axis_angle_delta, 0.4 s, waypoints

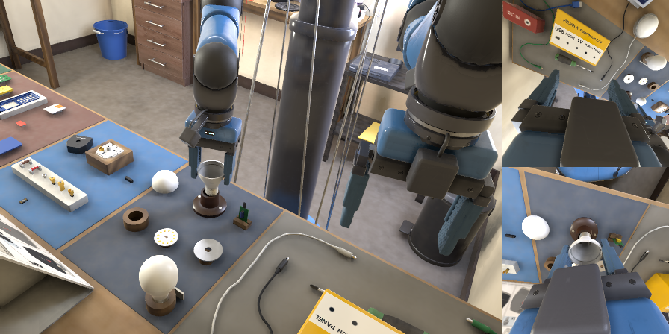R 378 -111 91, 1 1 -100, -10 100 0, 57. L 608 192 282, 0 0 -100, 0 -100 0, 94. Base. Camera 949 106 570, -78 -19 -60, -30 95 9

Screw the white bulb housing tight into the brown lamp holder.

right position: -0.2 0.1 0.0; rotation: -0.49 0.87 -0.03 0.6; gripper: 7.1
left position: 0.1 0.0 0.0
base: 0.0 0.0 0.0
